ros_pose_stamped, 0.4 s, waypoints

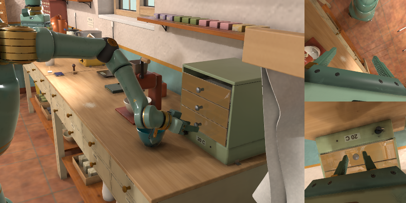R 345 -713 967, 66 -65 -38, 70 72 0, 44. L 410 -39 1231, 0 0 -100, 0 100 0, 110. Camera -713 -860 1449, 90 26 -34, 28 -96 1
right_pose: {position: {x: 0.3454, y: -0.7134, z: 0.9666}, orientation: {x: 0.312, y: 0.769, z: -0.210, w: 0.518}}
right_gripper: {position: 0.0440}
left_pose: {position: {x: 0.4105, y: -0.0388, z: 1.2314}, orientation: {x: 0.001, y: -1.000, z: 0.000, w: 0.000}}
left_gripper: {position: 0.1100}

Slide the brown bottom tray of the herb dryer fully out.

right_pose: {position: {x: 0.3630, y: -0.7303, z: 0.9656}, orientation: {x: 0.314, y: 0.765, z: -0.214, w: 0.520}}
left_pose: {position: {x: 0.4103, y: -0.0389, z: 1.2314}, orientation: {x: 0.001, y: -1.000, z: 0.000, w: 0.000}}
